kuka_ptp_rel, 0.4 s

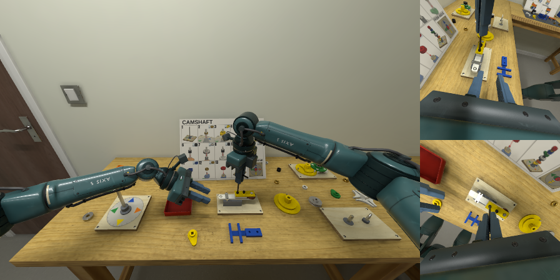R joints 86 28 -78 88 -94 100 14, 499 -111 957, 0 -1 -100, 71 -70 0, 4. L joints 74 43 -86 101 -58 41 -55, 457 8 925, 0 -85 -53, -100 0 0, 30. Torso joints 354. Base. Camera 120 -1 1311, 89 -1 -46, -1 -100 0

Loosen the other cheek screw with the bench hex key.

R: PTP_REL {A1 0.09, A2 0.09, A3 -0.16, A4 0.24, A5 -0.06, A6 -0.16, A7 -7.01}
R: GRIP(0.4)
